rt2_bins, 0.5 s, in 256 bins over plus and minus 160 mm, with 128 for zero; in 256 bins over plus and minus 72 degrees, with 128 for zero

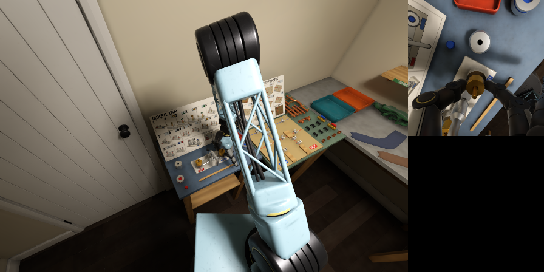R 590 101 65, 2 4 -100, -60 -80 -5, 31, tips 0 -29 175, 30 125 156, 0 26 180, -30 118 163. Base. Camera 17 205 907, 64 1 -77, 1 -100 0

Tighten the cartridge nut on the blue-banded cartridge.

0 128 128 128 125 130 58 227 128 122 131 128 128 128 128 128 128 128 126 130 128 128 128
